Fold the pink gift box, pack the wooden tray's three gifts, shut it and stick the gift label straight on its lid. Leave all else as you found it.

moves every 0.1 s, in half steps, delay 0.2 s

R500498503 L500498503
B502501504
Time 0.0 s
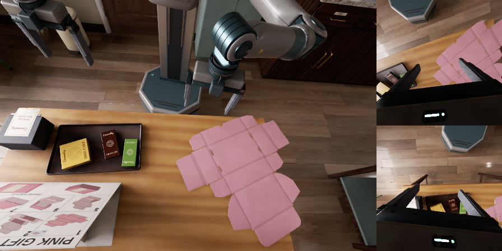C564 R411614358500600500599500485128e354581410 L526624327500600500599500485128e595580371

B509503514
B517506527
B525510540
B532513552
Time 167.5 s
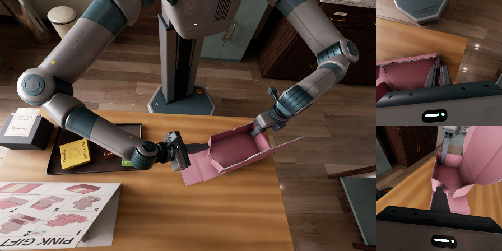C564 R535660304581550531535500406000e408610325 L590666324500600500593500537009e651603382

R542498511
R537498520
R531498523500500500500
R520498520
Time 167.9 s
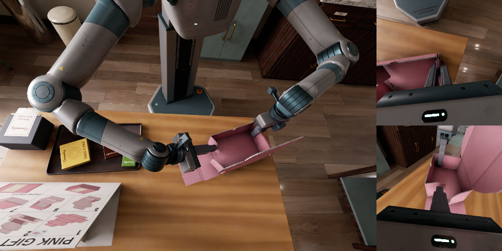C564 R543660304581550530535500406000e414613322 L590666324500600500593500536009e651603382

hold
hold
hold
hold
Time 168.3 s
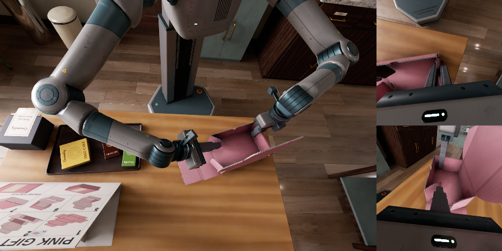C564 R547660307581550531535500406000e415613321 L590666324500600500593500536009e651603382

R472498492490492499500
R442496482480486497500
R424492475473478496500
R425488476469474494500
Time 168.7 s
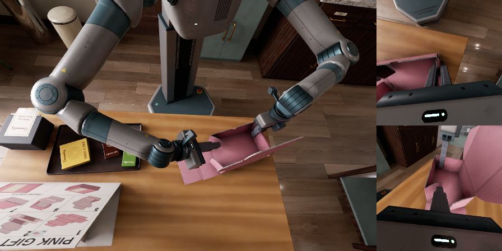C564 R544660306580551531537497407000e415613321 L589666324500600500593500535009e651603382

R436488479466472494500
R442488482465472496500e479478504
R448488482465472496500
R448490482465470496500
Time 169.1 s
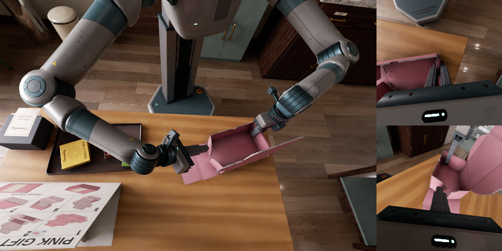C564 R532659302577554533550479416000e409610324 L589666324500600500593500536009e651603382

R452494480466470494500
R452496477466470494500
R453498476466472494500 L501506507
R453500476465472496500 L503504506500498503500
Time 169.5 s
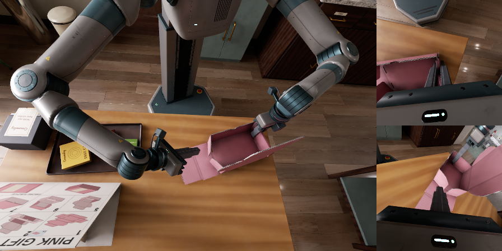C564 R523658299574559534562462432000e406607325 L589666324500600500593500536009e651603382

R456500476465472496500 L503504506499498504500
R458500475463472494500 L503504506497498506500
R460498475463472494500 L503504506497498506500
R460500475465472496500 L503504506499500507500
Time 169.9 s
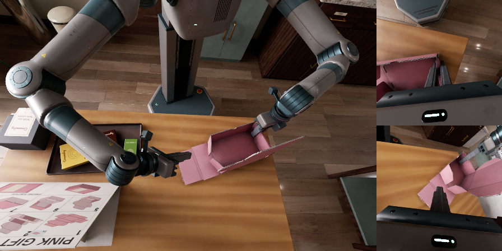C564 R515658294570563533570447452000e404605326 L590666324498600500593502536009e652603383

R465500476465472496500 L503504506499500507500
R466502477465470496500 L503504506499500507500
R466508477465470496500 L503504506497500506500
R466514475466472494500 L503504506497500506500
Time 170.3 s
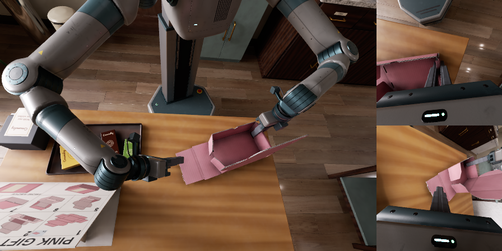C564 R508658289567568531574437477000e402604327 L590666324495600498593506536009e653604385

R469520477466472494500 L503504506499500504500
R475528480463472494500 L501504504499500504500
R487542487463472494500e504508501
R500550494466474494500 L501504504
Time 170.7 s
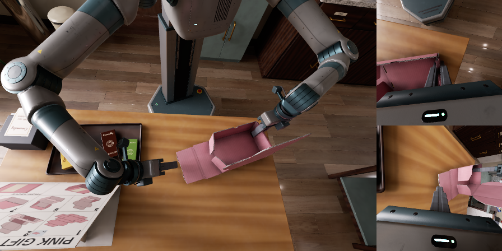C564 R503661285564571528574433503000e401604327 L590666324491600497593509536009e655605387

R506540500477482497500
R506522503487490499500
hold
hold
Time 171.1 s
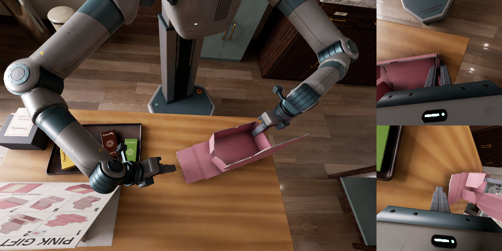C564 R502668283563574524570433525000e401605328 L590666324491599497593510536009e655605388

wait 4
R501496501
hold
hold
hold
R513500507
R524502513
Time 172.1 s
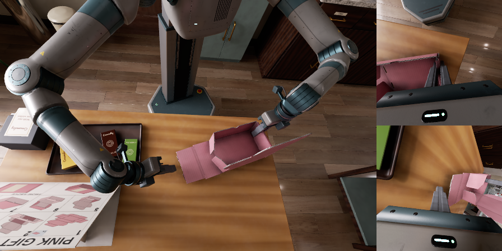C564 R502669283563574524570433526000e401606328 L590666324491599497593510536009e655605388

R533504516
R531504514
R521502510 L501504504501500499500
L500504503501500496500
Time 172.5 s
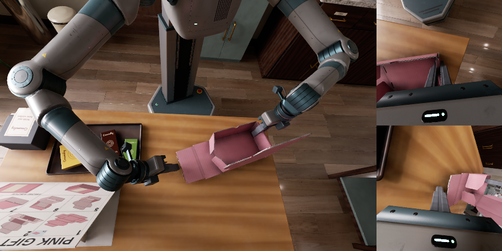C564 R506669285563574524570433526000e403607327 L590666324491599497593510536009e655605388

L499504504503500494500
L499504504504500493500
R501498501
hold
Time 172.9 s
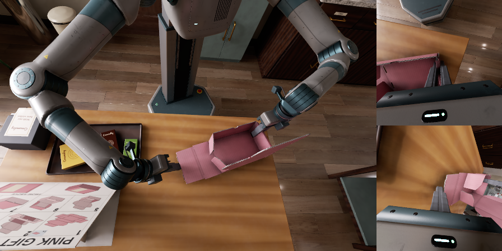C564 R508670286563574523570433526000e404608327 L590666324493600498593507536009e655604387

L501504504500500500500
hold
hold
hold
L501498501
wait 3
L500498503500500500540
L500498503500500500540
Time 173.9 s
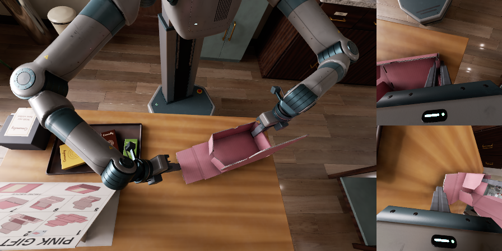C564 R508670286563574524570433526000e404608327 L590666324495600498593506536009e654604385

L500498503500500500540
L500498503500500500524
hold
hold
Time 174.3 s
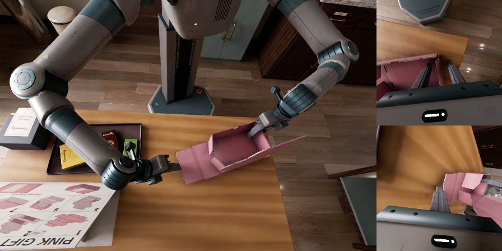C564 R508670286563574524570433526000e404608327 L590666324495600498593505536064e654604385

L503486503
L504450504
L506420506
L506410506500498500500
L501420507501494504500
